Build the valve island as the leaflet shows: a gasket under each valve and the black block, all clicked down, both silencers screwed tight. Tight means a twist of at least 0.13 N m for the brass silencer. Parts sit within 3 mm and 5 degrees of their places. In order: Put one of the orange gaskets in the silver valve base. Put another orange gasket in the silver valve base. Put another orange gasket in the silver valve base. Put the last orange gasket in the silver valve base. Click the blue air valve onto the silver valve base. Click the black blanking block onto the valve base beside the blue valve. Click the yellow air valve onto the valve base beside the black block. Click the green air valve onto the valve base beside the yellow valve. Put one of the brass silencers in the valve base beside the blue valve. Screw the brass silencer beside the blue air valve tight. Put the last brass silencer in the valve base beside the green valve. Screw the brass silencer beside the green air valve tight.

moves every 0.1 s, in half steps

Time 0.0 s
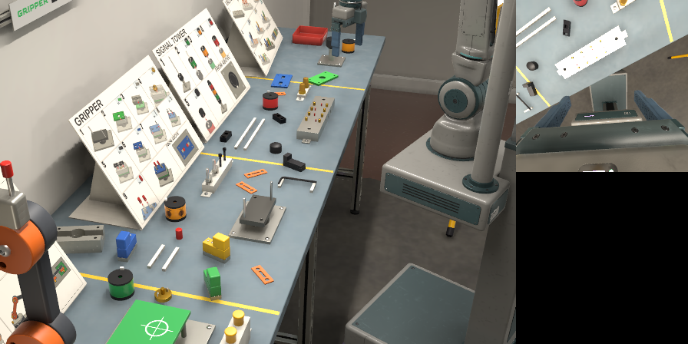C530 R563667713500600499564501577110e634585666

R500500500500500500494
R492506509500496500500
R479514526500488500490
R462528545500480500500
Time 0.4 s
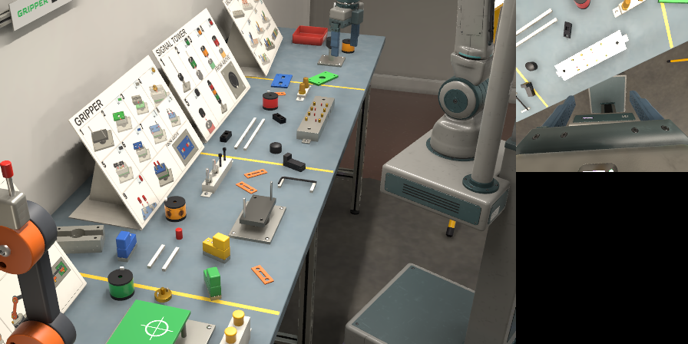C530 R560669716500600499560501580094e631585668

R447540560500474500490
R439548567500470500500
R433552571500468500490
R434552573501468502500
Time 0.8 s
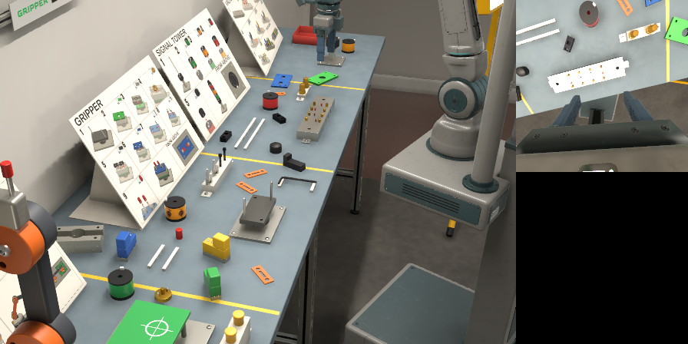C530 R548679730500600499542501591074e617589681

R435550575501468502490
R435550575501468502500
R432550574503468501489
R432552574503468501500
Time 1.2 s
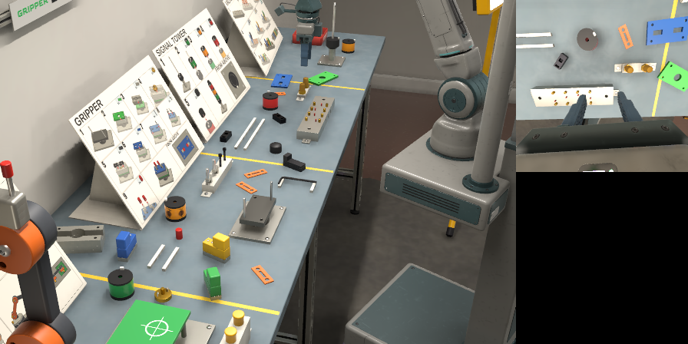C530 R534689746500600499520501598053e602597696

R434552573500468500490
R436554573500468500500
R435554571501468502491
R440552567503470501500
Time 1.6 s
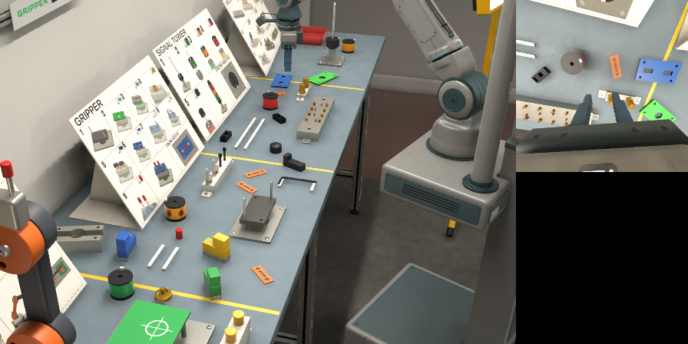C530 R522699758501600499500501600034e589611710

R447548562503472501500
R460542545501480502500
R477536525501490502500
R489522510
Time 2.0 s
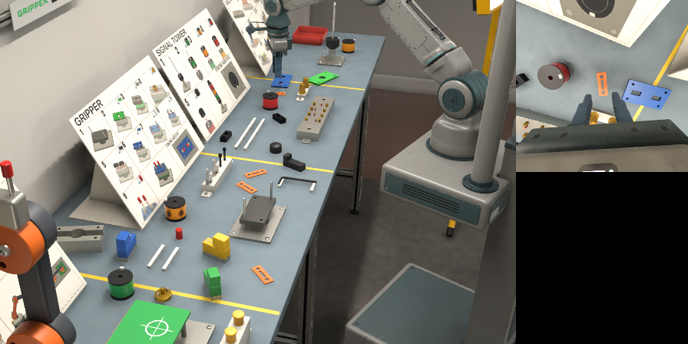C530 R514709768500600499485501599034e582623718

R495510504
hold
R500500500500500500500
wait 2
R502512499
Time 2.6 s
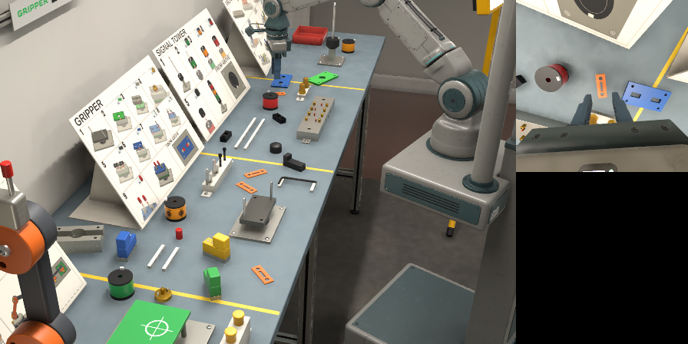C530 R513710769500600499485501599034e581624718

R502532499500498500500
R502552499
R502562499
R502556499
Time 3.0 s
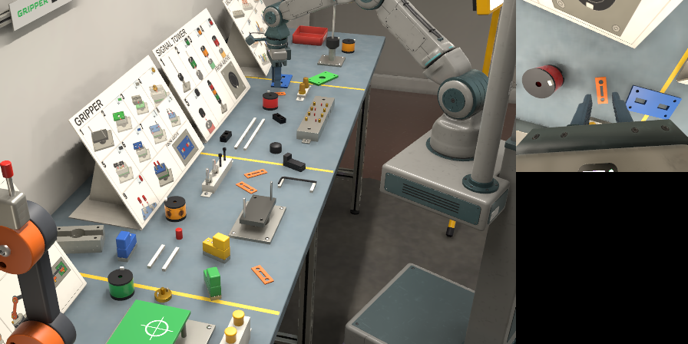C530 R513719768500600499484501599034e580627720

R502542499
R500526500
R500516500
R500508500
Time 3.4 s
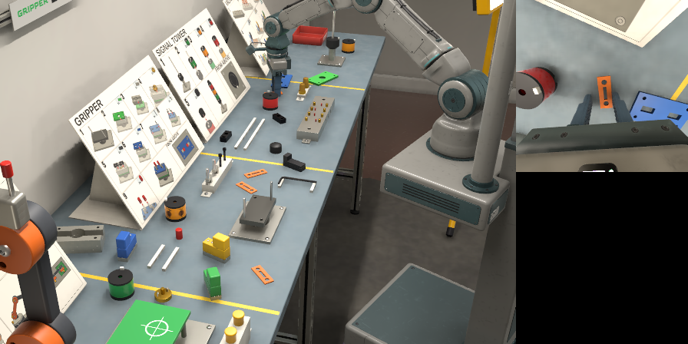C530 R514725768500600499484501599034e578629721

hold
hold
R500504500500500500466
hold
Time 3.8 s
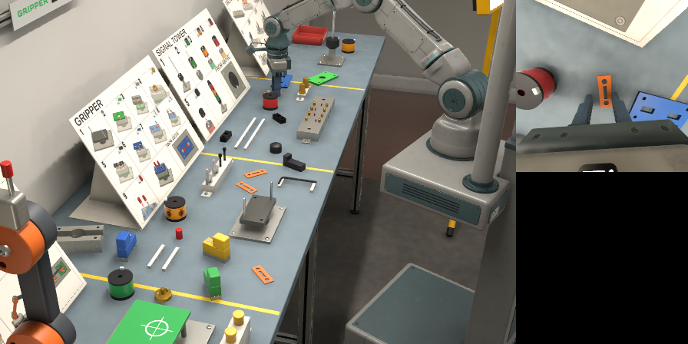C530 R514725769500600500484500599018e578629721

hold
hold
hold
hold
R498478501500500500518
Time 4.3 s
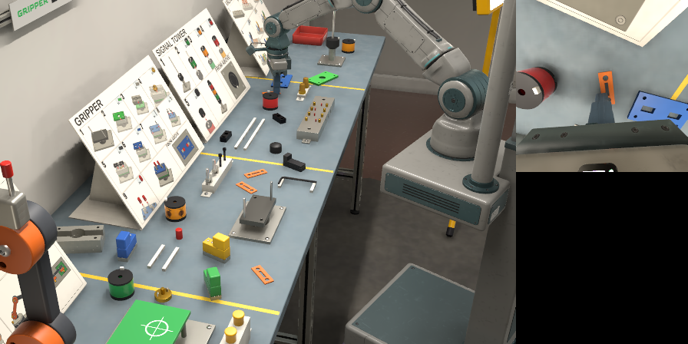C530 R514725768500600500484500599000e578629721

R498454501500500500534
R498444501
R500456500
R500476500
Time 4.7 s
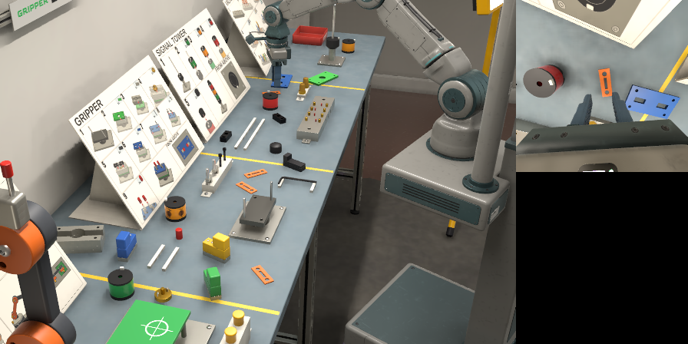C530 R513716768500600500484500599034e580626719

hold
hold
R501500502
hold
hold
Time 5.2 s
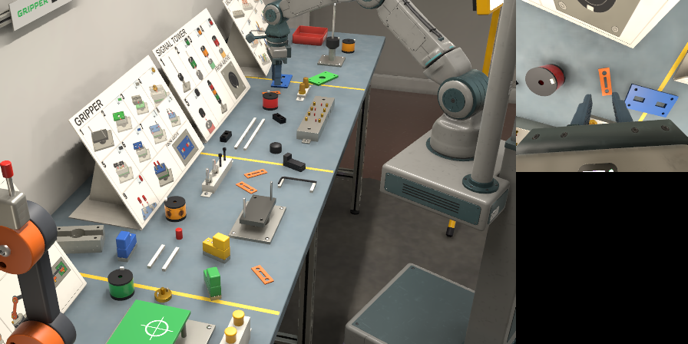C530 R514715769500600500484500599034e580625719

hold
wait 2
R491512503500496500500
R481526506498492501500
R479538507498492501500
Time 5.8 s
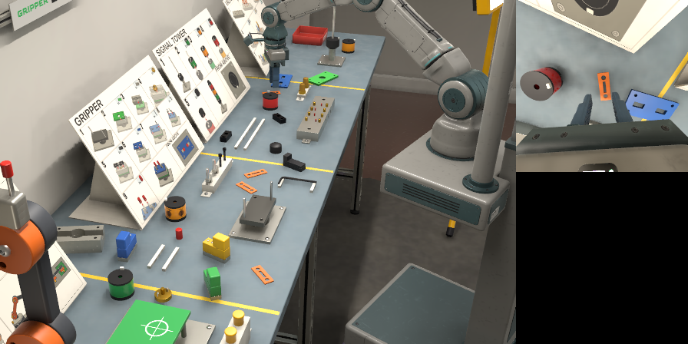C530 R511719769500600499481501598034e579628720

R485538505500494500500
R492530503
R498522501
R501514502
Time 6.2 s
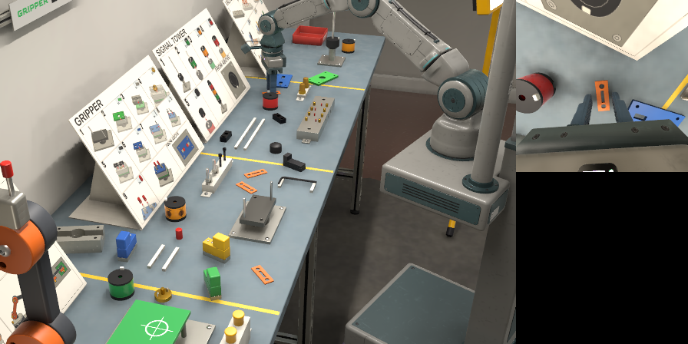C530 R510724770500600499479501598034e576633722

R500510500
R500506500
hold
hold
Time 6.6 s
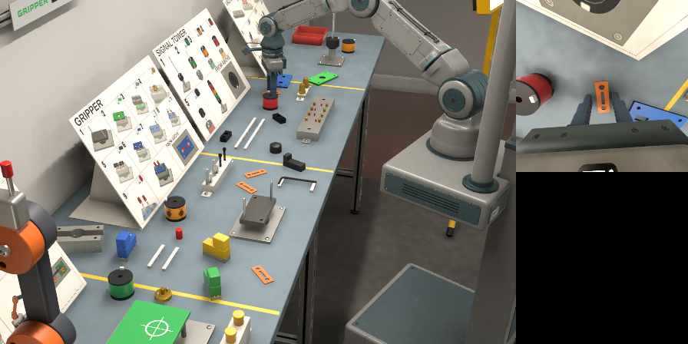C530 R510725770500600499479501598034e576633722

R500500500500500500466
hold
hold
hold
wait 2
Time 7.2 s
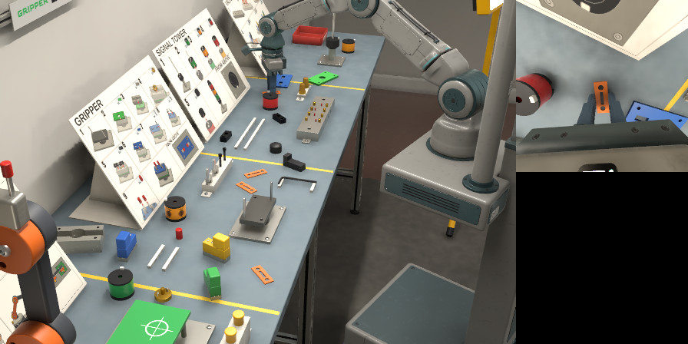C530 R510726770500600499479501598021e576633722

R500476500
R502450499
R505420490500506500500
R512410475500512500500
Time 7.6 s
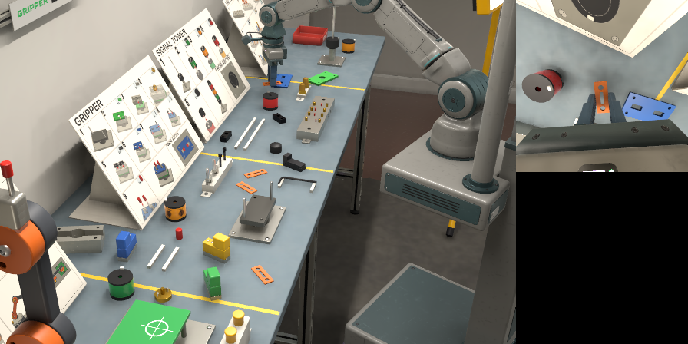C530 R510714769500600499482501598021e578629720

R526424445500518500500
R540450419499522498500
R547478402499522498500
R545496398500520500500
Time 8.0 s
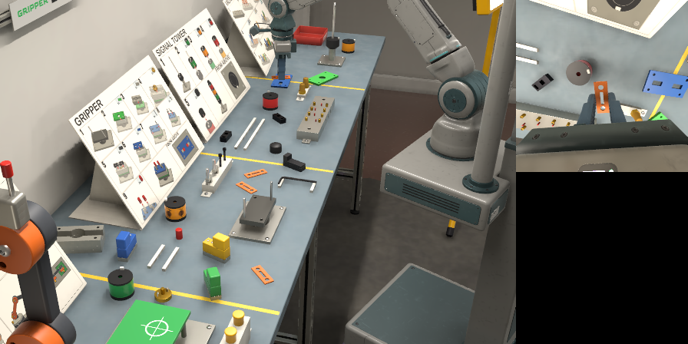C530 R518705752500600500496500600021e585613709

R545504396498520501500
R543500397497520499500
R545500396499518498500
R547500397499518498500
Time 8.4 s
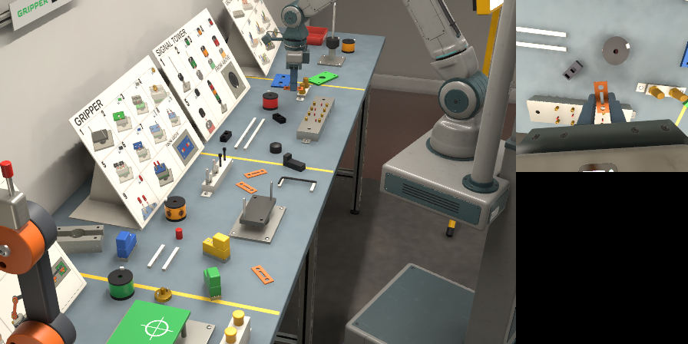C530 R527706731500600500510500600021e593602697

R547502395500520500500
R544504398498520501500
R540508402497518499500
R538512413499516498500
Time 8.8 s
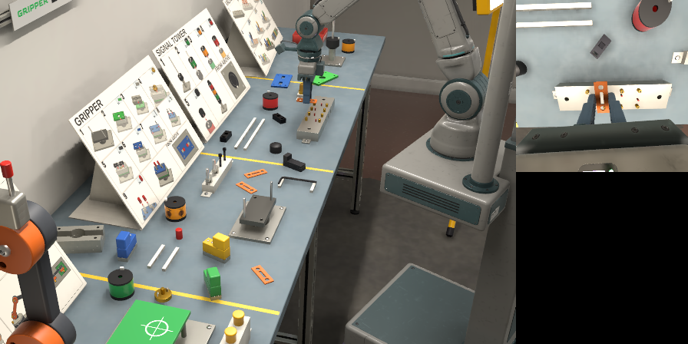C530 R536707710500600499524501597021e600595686

R529520437500512500500
R517530464500506500500
R508530487
R502524495
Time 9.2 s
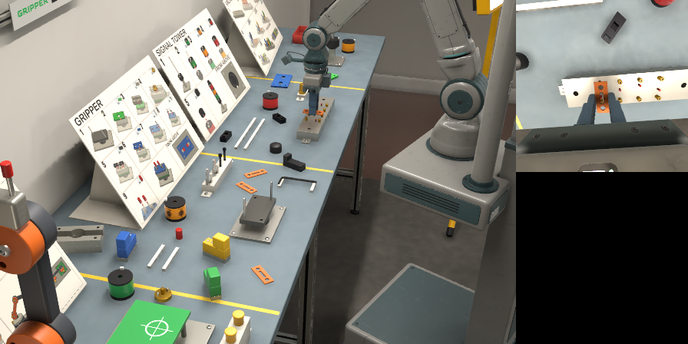C530 R540713703500600499528501596021e601594682

R501514497
R502510499
hold
hold
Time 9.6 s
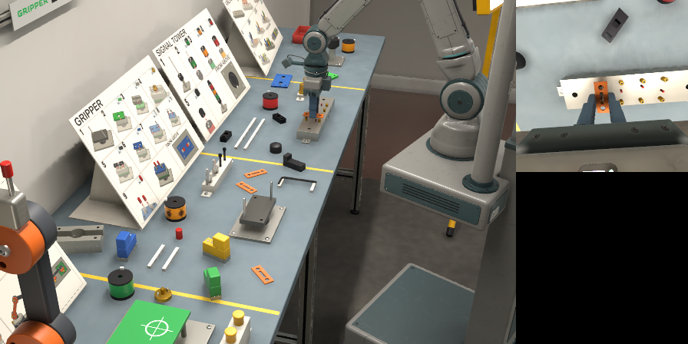C530 R540714703500600499527501596021e600594683

hold
R499508498500502500500
R497514499
R497514499
R499510498
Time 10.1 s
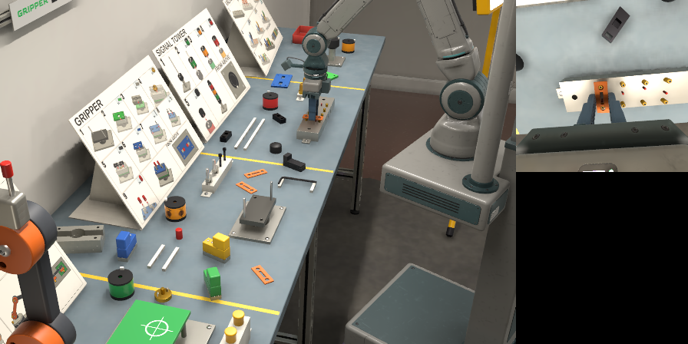C530 R540716703500600499528501596021e599595683

R502508499500498500500
R500510500500496500500
R498508501500502500500
R500506500500508500500
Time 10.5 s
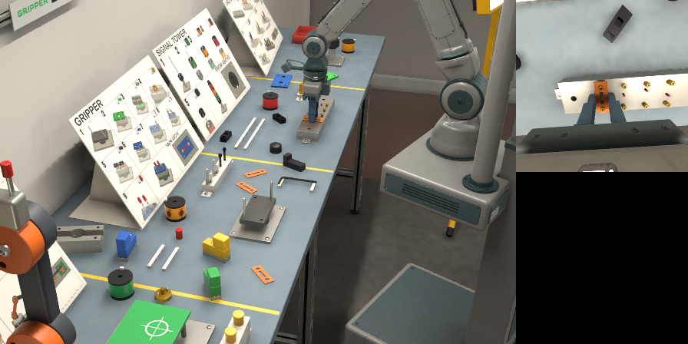C530 R540718703500600499528501596021e597596684

R500506500
R500504500498498501500
R500504500
R500502500500498500500
